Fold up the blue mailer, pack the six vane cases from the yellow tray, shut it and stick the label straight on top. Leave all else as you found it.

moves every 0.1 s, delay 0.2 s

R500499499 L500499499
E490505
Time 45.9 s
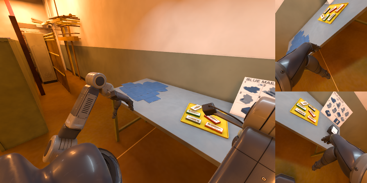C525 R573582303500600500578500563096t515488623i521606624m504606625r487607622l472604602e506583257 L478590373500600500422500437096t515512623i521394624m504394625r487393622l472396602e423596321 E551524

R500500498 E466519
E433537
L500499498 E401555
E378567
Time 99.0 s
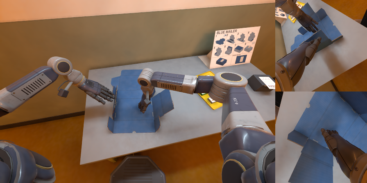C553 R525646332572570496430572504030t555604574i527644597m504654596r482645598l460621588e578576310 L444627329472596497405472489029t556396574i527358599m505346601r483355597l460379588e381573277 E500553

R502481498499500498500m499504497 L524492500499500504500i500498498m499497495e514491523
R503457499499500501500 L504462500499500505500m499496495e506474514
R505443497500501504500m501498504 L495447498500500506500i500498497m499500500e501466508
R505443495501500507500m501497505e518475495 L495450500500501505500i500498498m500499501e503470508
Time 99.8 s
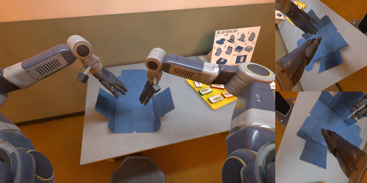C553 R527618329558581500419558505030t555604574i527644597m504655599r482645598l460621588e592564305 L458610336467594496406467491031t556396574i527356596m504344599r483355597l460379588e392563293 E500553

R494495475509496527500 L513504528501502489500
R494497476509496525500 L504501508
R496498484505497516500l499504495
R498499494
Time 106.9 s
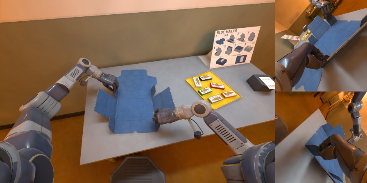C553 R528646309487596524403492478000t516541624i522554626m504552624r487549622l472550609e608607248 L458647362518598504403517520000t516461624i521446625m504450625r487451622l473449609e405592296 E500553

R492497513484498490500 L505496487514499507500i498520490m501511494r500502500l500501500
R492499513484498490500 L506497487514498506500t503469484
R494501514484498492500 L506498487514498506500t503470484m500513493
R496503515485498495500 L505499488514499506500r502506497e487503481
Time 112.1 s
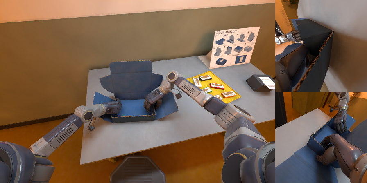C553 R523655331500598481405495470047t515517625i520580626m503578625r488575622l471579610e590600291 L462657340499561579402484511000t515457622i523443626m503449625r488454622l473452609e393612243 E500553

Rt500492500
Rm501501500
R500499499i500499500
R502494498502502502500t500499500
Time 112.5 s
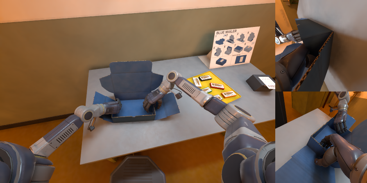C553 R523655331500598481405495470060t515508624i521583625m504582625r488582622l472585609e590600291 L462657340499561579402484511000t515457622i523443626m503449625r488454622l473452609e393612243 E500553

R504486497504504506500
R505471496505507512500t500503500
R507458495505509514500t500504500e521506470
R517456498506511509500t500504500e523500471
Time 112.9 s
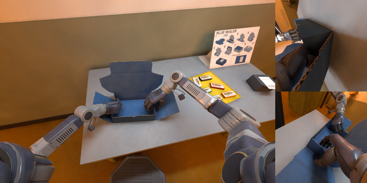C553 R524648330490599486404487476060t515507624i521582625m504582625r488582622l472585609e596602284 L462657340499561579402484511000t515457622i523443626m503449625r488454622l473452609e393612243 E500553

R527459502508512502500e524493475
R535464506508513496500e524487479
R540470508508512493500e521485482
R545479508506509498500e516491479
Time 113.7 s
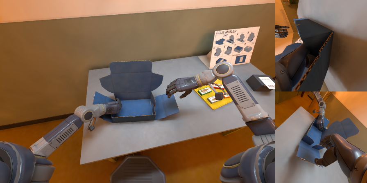C553 R556624335478597509402478500056t515511624i521582625m504582625r488582622l472585609e611599263 L462657340499561579402484511000t515457622i523443626m503449625r488454622l473452609e392612244 E500553

R545520504500498519500e495506503
R527531503500498515500e491508508
R508541502500499511500e488511510
R497545501500499508500e486512511
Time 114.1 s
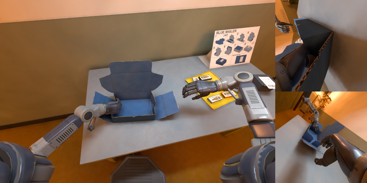C553 R574632337451587509413451497056t515511624i521582625m504582625r488582622l472585609e608602263 L462657340499561579402484511000t515457622i523443626m503449625r488454622l473452609e392612244 E500553

R495542500500499506500e487510512
R496526500500499503500
hold
R499500500
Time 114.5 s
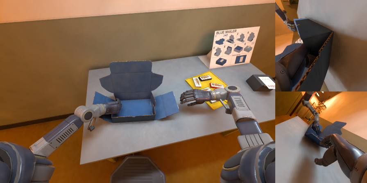C553 R573649337442581508419442496056t515511624i521582625m504582625r488582622l472585609e603607267 L462657340499561579402484511000t515457622i523443626m503449625r488454622l473452609e392612243 E500553

hold
R499500500
hold
R498500501
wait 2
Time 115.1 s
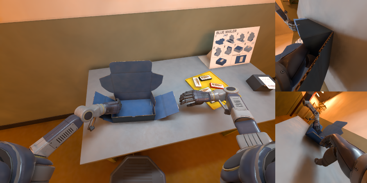C553 R573649337443581508418443496056t515511624i521582625m504582625r488582622l472585609e603607268 L462657340499561579402484511000t515457622i523443626m503449625r488454622l473452609e392612244 E500553

hold
R481503497500504501500
R465504495500508501500
R464494495500507501500e491518474
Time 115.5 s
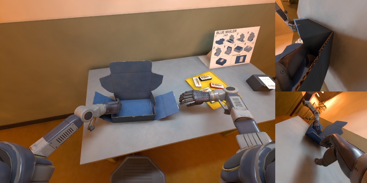C553 R570649336442581509418442498056t515511624i521582625m504582625r488582622l472585609e602609265 L462657340499561579402484511000t515457622i523443626m503449625r488454622l473452609e392612243 E500553

R469483497500503500500
R469481498i500501500
R467483498m500505501
R465485498m500503502
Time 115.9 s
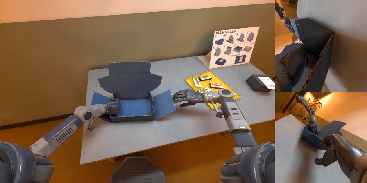C553 R558642335441579514420440503055t515511624i521582625m504581624r488582622l472585609e599614257 L461657341498561580402483510000t515458623i523443626m503450625r488455621l473452609e392612244 E500553

R464487498499500496500e497504497
R465487499501501494500m500499500e499502497
R466490498503501493500m500499499e498503499
R465493498505500492500e496503501
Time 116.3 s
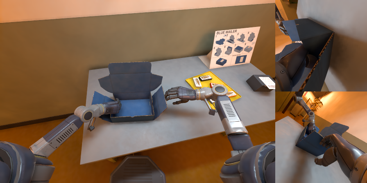C553 R544636334445582515417444504057t515511624i521582625m504584626r488582622l472585609e598616255 L462657340498561579402483511000t515458623i523443626m503450625r488455621l473452609e393612243 E500553

R464496499506500491500m500499500e497501504
R464503500508499487500
R467511502511498482500
R473519503513498479500 L500509499
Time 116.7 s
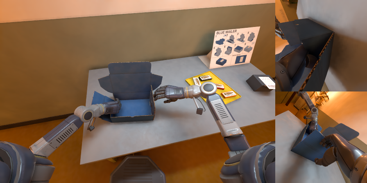C553 R528635334458588522409458499056t515511624i521581625m504582625r488582622l472585609e597617257 L462657341498561579402483510000t515458623i523443626m503450625r488455621l473452609e393612243 E500553

R480524504513498480500
R490517503508498487500
R497506501i500502500
hold
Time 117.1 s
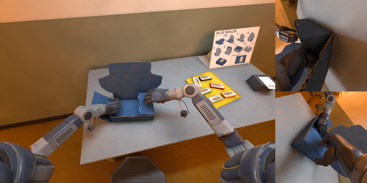C553 R521642336481591536402484491056t515511624i521582625m504582625r488582622l472585609e597615262 L462657341498561579402483511000t515458623i523443626m503450625r488455621l473452609e393612243 E500553

hold
hold
R496512501502501495500t500505500i500495500m500495500r500495500l500495500
R492523502504501491500e498501504
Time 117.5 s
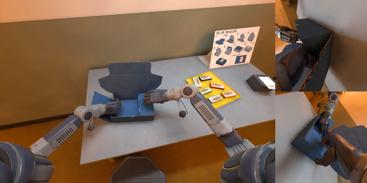C553 R520642336482591536402484490056t515511624i521583625m504582625r488582622l472585609e597615262 L462657341498561579402483510000t515458623i523443626m503450625r488455621l473452609e393612243 E500553

R495527501503501492500t500505500m500495500r500495500l500495500e497502501
R502527501502501495500t500504500i501500500m500495500r500495500l500495500e496504496
R506524501t500504500m500495500r500495500l500495500
R507519501t500504500i500501500m500499500r500495500l500495500
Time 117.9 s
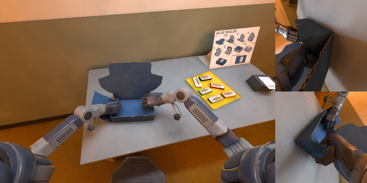C553 R519653337492591540401495491047t515516624i521579625m504577625r488576622l472578609e596616262 L462657340498561579402483511000t515458623i523443626m503450625r488455621l473452609e393612243 E500553

R505511501t500504500r500495500l500495500
R504504501t500504500m500501500r500495500l500495500
R504501500t500504500r499500500l500495500
R504501500t500504500r500501500l500495500
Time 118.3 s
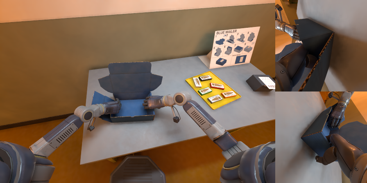C553 R521658337492591541401495491042t515521624i521580625m504577625r488572622l472572609e595618260 L462657340498561579402483511000t515458623i523443626m503450625r488455621l473452609e393612243 E500553

R504501501t500504500l500495500
R504501501l500497500
R505501501t500503500l501500500
R507501501t500503500
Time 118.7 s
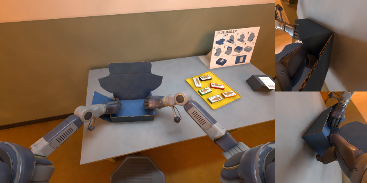C553 R522658337492591541401495491039t515526624i521581625m504578626r487574622l472568609e595618259 L462657340498561579402483511000t515458623i523443626m503450625r488455621l473452609e393612243 E500553

R508501501t500503500
R509502501t500503500m500499499r500499500
Rt500503500i500499500l500499500
Rt499503500i500499500m500499499l500499500
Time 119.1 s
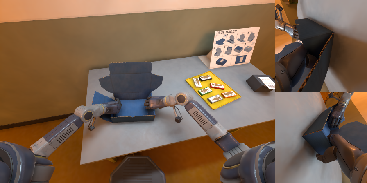C553 R523658337491591541401495491037t516529624i521582625m504580626r487576622l472571610e596618259 L462657340498561579402483511000t515458622i523443626m503450625r488454621l473452609e393612244 E500553

Ri500499500m500499500r500499499
Rt500502500i500499500m500499500l500499500
Rt500502500i500499500m501500500
R504501502t500499500i500499500r500499500l501499500
Rt501506498i500494500m500496499l501506500
R505501501t502518493i500487499m500492499r500497500
Rt504529487i500480498m500489498r501495499
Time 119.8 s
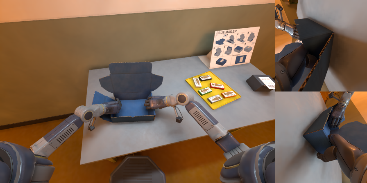C553 R524658337491591541401495491036t515532624i521584625m504582625r487578622l472573610e596617259 L462657340498561579402483511000t515458622i523443626m503450625r488454621l473452609e393612244 E500553

R505501502t503525487i500479497m500488498l500501500
Rt502519490i499479497r500495499
R506501502m500489498
Rm501489498r500495500
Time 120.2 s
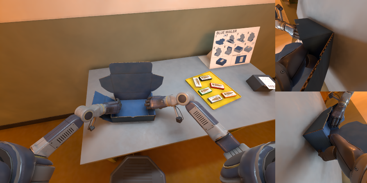C553 R524658337491591540401494491020t517545620i521581625m504580625r488577621l473578610e596617258 L462657340498561579402483511000t515458622i523443626m503450625r488454621l473452609e393612244 E500553

R505500502t502518491i500481497m501489498
R505500502t502518491r501495500
Rr500495499
R504500501t502518490i499483496m500490497r500495499
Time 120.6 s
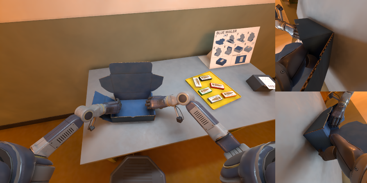C553 R525658337491591540401495491013t516548619i521576625m504576625r487574621l473578610e596617258 L462657340498561579402483511000t515458622i523443626m503450625r488454621l473452609e393612244 E500553

Rt502518490r500495499
Rt502518490i499485496r500496500
Rt502515492
Rm500493499r500497500
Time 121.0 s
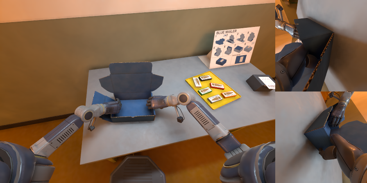C553 R526659337492591540401495491004t517552618i520571624m504571624r488571621l473578610e596617258 L462657340498561579402483511000t515458622i523443626m503450625r488454621l473452609e393612243 E500553

Ri500487497r500496499
R501499501t502516491
R502499501m500492498
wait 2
R503499501
hold
R503499501
R504499501t502515492i500486496r501496499
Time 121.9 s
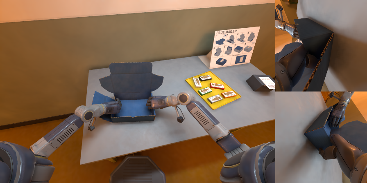C553 R526659337492591540401495491004t517552618i521571624m504571625r487571621l473578610e596617258 L462657340498561579402483511000t515458622i523443626m503450625r488454621l473452609e393612243 E500553

hold
hold
Rt501515492i499485496m501491497
hold
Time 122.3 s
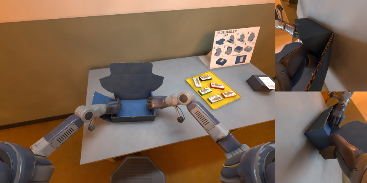C553 R526659337492591540401495491004t517552619i521571625m504571625r488571621l473578610e596617258 L462657340498561579402483511000t515458622i523443626m503450625r488454621l473452609e393612243 E500553

L500500500500500500500
hold
hold
hold
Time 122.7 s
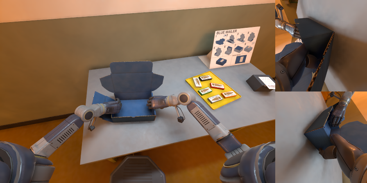C553 R527658337492591540400495491004t516552619i521571624m505571625r488571621l473578610e596617257 L463657340498562579402483510000t515457622i523443626m503449625r488453622l473452609e394613243 E500553

hold
L500499499500500500500
R500499500 Lt504470484m502511494r501505497
hold
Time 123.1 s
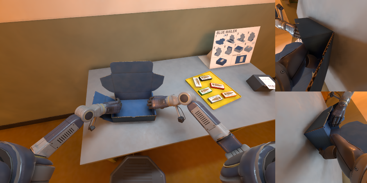C553 R527658337492591540400495491004t516552619i521570624m505571625r488571621l473578610e596617257 L463657340497562579402483510000t515457622i523443626m503449625r488453622l473452609e394613243 E500553

hold
R497500498500501500500 Lt503475488i497517493m503509495r500504498
R495500497m500490497 Lt501490497i499507498m502503499r500502499
R495500498500501500500 L498497497496502497500t500501500i500499500m500499500r500499500l500499500
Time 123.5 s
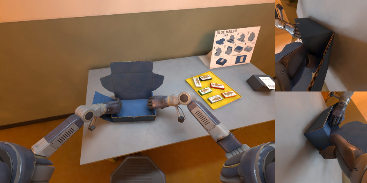C553 R526658337493591540400495492004t516552619i521570624m505571625r488571621l473578610e596617257 L463657340497561579402483510000t515458623i523443626m502450625r488453622l473452609e394613242 E500553

R495500499 L496490496492502493500t500502500i501498500m499498500r500498500l500498500
R496500499 L496474497487501488500t500503499i500497499m499497499r500496500l500496500
R497501499 L496459496482500484500t500503499i500496499m499496499r500496500l499495500
R497501499 L492453494479498485500t499512501i499490500m500485500r501485500l499483501
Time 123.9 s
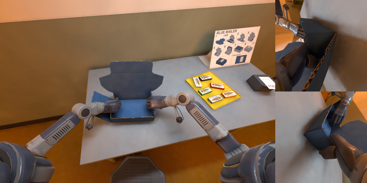C553 R525658337493591540400495493004t516551620i521570624m504570625r488570621l473578610e596618257 L461652339505570571401495512002t516461623i523441626m502447625r488451622l473450609e389607246 E500553

R497501499t501514493i500488497m500492497l500501500 L485455491477496489500t499523501i499484500m500481500r499472501l499478501
R497501499t502517491i500487497m500491497r500496499 L476462489475494495500t500525501i499480500m500480501r500469501l500473501e481468513
R498501499 L468468487474492500500t500517501i499486500m501489500r500481499l500483500e480462511
R497501499 L463472486474491503500i499493500m501490500l501489499e482461508
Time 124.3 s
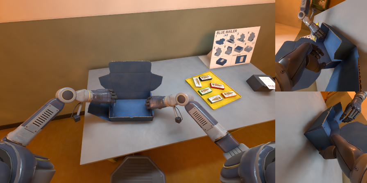C553 R523659337493591540400495493004t516551620i521570624m504570624r488570621l473578610e595618258 L455633334515588544401514505040t515481624i522424626m502428625r487425623l472427610e381596251 E500553

R497502499 L460476486476491502500t500502500r500499499l501495499e486466504
L454485490483494496500m501495500e493486491
L448494493491498489500m501498500e500506482
L445502495498501484500e504515481
